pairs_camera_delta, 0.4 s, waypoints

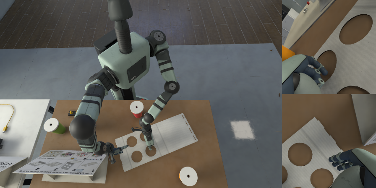R -106 343 948, 83 -4 55, -43 59 69, 81, tips 13 -10 103, 18 89 104, 3 89 105, -11 90 102. L 51 347 1068, 4 48 88, -35 -82 46, 27, tips 13 -12 90, 13 -66 91, 5 -37 62, -8 -34 56. Base. Camera 1106, -5 -48 -87

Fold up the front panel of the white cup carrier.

R: position x=+0 y=-1 z=+0 | L: position x=+1 y=+5 z=+9 rotation rx=-0.1 ry=+0.0 rz=+0.0 grip=+1 thumb thumb_x=+0 thumb_y=+0 thumb_z=+0 index index_x=+0 index_y=-1 index_z=+1 middle middle_x=+0 middle_y=+0 middle_z=+0 ring ring_x=+0 ring_y=+0 ring_z=+0 | base forward=+0 left=+0 turn_left=+0.0
